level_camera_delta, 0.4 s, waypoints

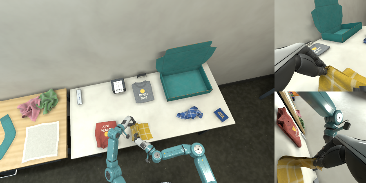R -69 1244 208, -29 67 69, -74 -61 29, 0, tips 15 38 126, 21 50 126, 4 50 126. L -89 1243 313, 50 86 9, -18 21 -96, 0, tips 14 -38 126, 21 -50 125, 5 -49 126. Base. Camera 1344, -5 90 42, 100 5 0

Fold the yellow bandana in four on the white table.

R540516504497500515501t501516495i499494498m500496498 L539514503497500517500t502484495i499509497m500503498 B500500500
